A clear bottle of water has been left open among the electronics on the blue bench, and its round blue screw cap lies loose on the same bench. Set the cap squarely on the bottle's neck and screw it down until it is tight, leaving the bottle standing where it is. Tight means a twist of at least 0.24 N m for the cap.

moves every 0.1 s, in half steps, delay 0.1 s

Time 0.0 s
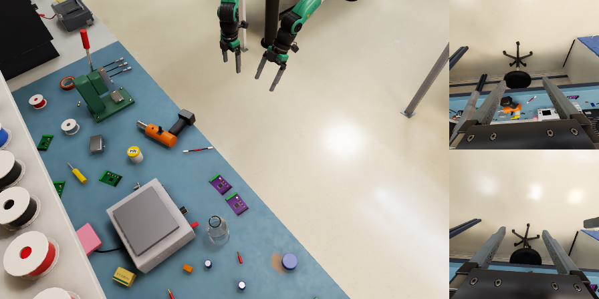C557 R488729503500600500560500420080e498625545 L520728472461588471560500420080e583638520

hold
R498498493498498499500 L493492483493502502500
R497492482496498501500 L481480459484504504500
R493486469491496503500 L468466432473506506500
R492484458488494505500 L461454415465508506500
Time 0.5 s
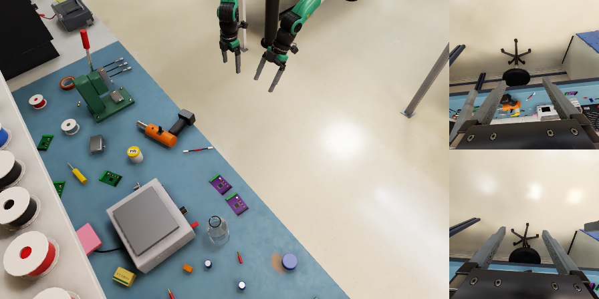C557 R487728501500600498560499420080e498624545 L518726468460585467559497419080e582638519

R491482453486492504500 L460442404458510506500
R489478447484490504500 L456432395454512507500
R489474445484490504500 L456420389448512507500
R488470442482490505500 L455410384444512506500
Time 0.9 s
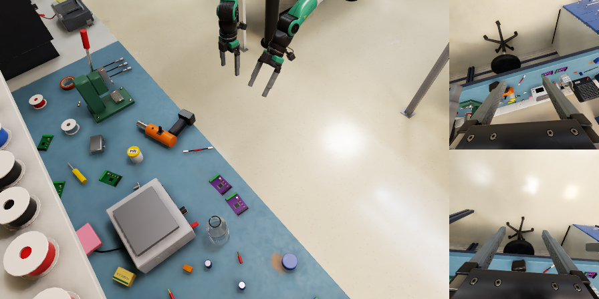C557 R485724492497599489565493424080e498624544 L509714449453571448553476419080e577639517

R488466436481490507500 L458396383441514503500
R489464434479488506500 L460386383437514502500
R488458429479488508500 L461376386434516499500
R486456429479488508500 L464368391430516496500
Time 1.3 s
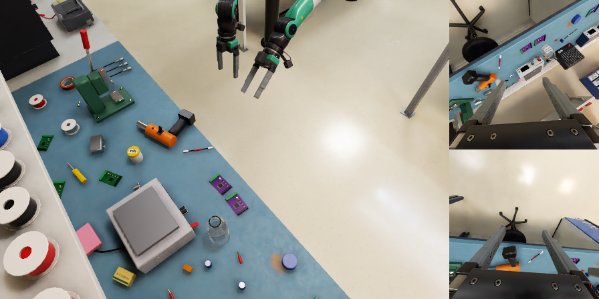C557 R484719482495598478570488429080e498624544 L503698431447551432548451427080e574639514

R486450427478488510500 L468360398427518493500
R487448425476486510500 L472356406426518490500
R488444428476486510500 L473354415425518486500
R486440427476486510500 L476354426424518483500
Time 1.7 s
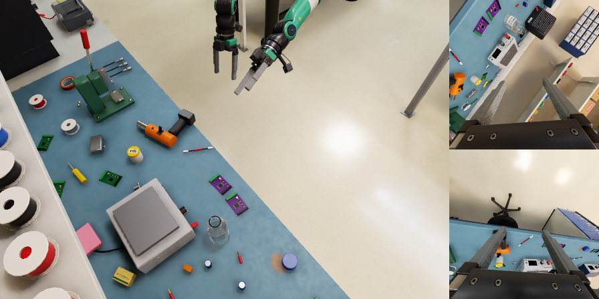C557 R481710469492593465576483437080e498623542 L496674414441521422537422450080e568640509

R487436425476486511500 L479358437425518479500
R489432426475486513500 L484366449424518475500
R490428428475486513500 L485378458426518469500
R490426430475486513500 L485388466427518465500
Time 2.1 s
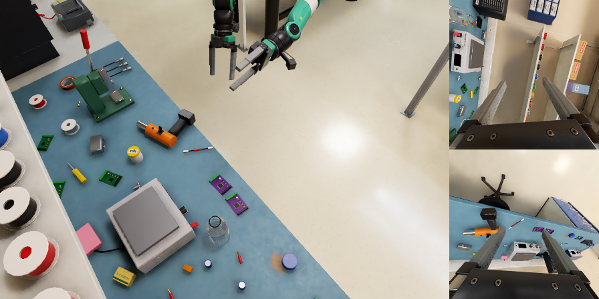C557 R479697454489585449583480448080e498622541 L492647402432492427519402494080e563639499

R491424433475488513500 L487402473430518462500
R490420434475488515500 L490418478430516460500
R494418438475488515500 L495436482434516457500
R493416439475488515500 L499450483437516454500
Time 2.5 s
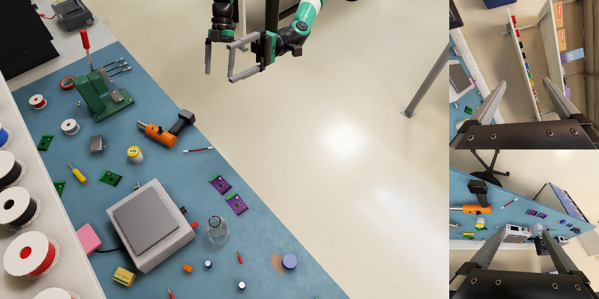C557 R478685444486577438588480456080e498621540 L490633398423482439499405530080e562638493

R494416442475488515500 L505466483442516451500
R495414446476490516500 L514480481447514448500
R496414451476490516500 L521496479451512448500
R497414455476490516500 L530506478456512445500
